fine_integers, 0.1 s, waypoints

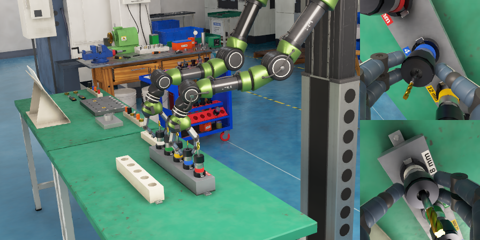R 626 -237 126, -19 7 -98, -92 32 20, 35, tips 0 -27 146, 12 25 147, -12 26 147. L 632 34 128, -16 12 -98, 79 -58 -20, 35, tips 0 26 146, 12 -26 147, -12 -26 147. Base. Camera 1397 1587 781, -41 -86 -29, -89 45 -6
62644,-23663,12635,17427,-24580,-2520,3519,0,-2727,14599,1152,2450,14736,-1152,2553,14687,63200,3379,12786,-26365,-13357,1351,3460,0,2599,14620,1151,-2578,14699,-1151,-2564,14735,0,0,0

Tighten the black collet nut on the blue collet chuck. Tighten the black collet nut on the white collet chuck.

62613,-23655,12591,15921,-25629,-2822,1914,0,-1824,14299,1151,1814,14482,-1151,2013,14534,63075,3378,12695,-27068,-11629,1160,1860,0,1559,14214,1152,-1834,14443,-1151,-1770,14428,-72,-1,0
